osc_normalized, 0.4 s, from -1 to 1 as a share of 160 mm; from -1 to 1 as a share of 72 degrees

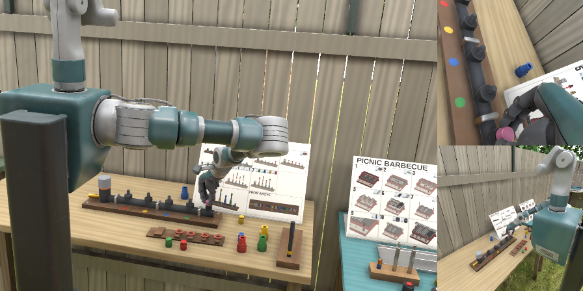R 527 -242 81, 4 -8 -100, 70 71 -3, 13, tips 16 31 125, 24 58 125, 8 60 125, -10 43 56, -22 42 51. Base. Camera -869 -568 745, 93 20 -30, 23 -97 5

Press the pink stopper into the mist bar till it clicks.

[-0.003, -0.006, -0.026, 0.000, 0.000, 0.000, 1.00, 0.013, 0.076, -0.062, -0.007, -0.033, -0.017, -0.003, -0.042, -0.030, 0.000, 0.000, 0.000, 0.000, 0.000, 0.000, 0.000, 0.000, 0.000]
